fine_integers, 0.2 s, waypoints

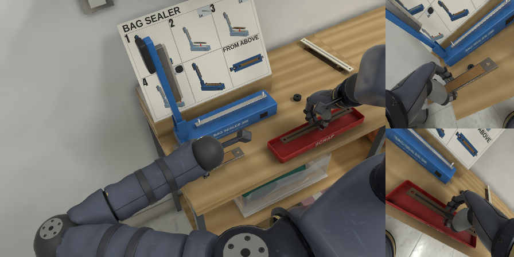R 415 -205 51, -6 -1 -100, 100 3 -6, 18, tips 15 29 124, 24 62 125, 6 62 125, -10 42 56, -22 42 51. L 423 165 73, 0 0 -100, -100 -2 0, 27, tips 15 -24 124, 24 -66 125, 6 -67 125, -10 -43 58, -21 -42 52. Base. Camera -74 310 810, 64 -19 -74, -41 -90 -12
41462,-20473,5081,-21584,-22268,711,1776,1503,2933,12432,2371,6226,12488,591,6191,12455,-992,4248,5576,-2195,4204,5069,42284,16466,7303,-22390,22037,10,2727,1527,-2397,12445,2351,-6597,12541,626,-6652,12511,-988,-4275,5786,-2134,-4156,5209,0,0,0

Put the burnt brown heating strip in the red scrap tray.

41080,-20511,2502,-21656,-22197,709,285,1533,3973,12181,2294,5859,12377,559,5663,12276,-1004,4273,5572,-2128,4121,5105,42271,16456,7320,-22228,22206,13,1211,1610,-3113,12311,2296,-6186,12440,603,-6309,12387,-995,-4278,5799,-2070,-3981,5263,-4,6,-3
